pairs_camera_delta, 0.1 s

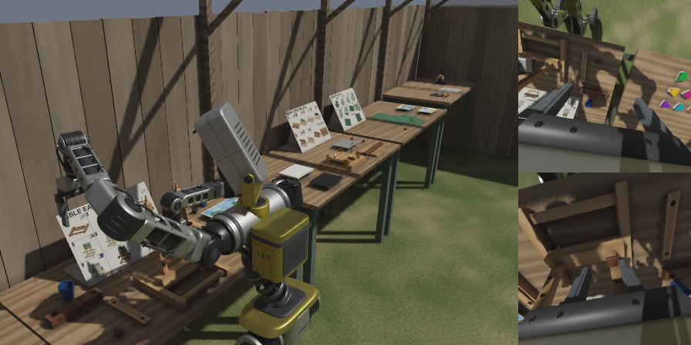R -331 293 1595, -10 90 43, -58 30 -76, 50. L -487 117 1199, 0 93 38, -61 30 -73, 110. Base. Camera 1036, 0 -93 -38

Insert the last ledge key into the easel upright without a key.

R: position x=+40 y=-17 z=+27 rotation rx=-5.2 ry=-2.9 rz=-4.9 | L: position x=+0 y=-1 z=+0 rotation rx=-0.1 ry=+0.0 rz=+0.0 | base forward=+0 left=+0 turn_left=+0.0
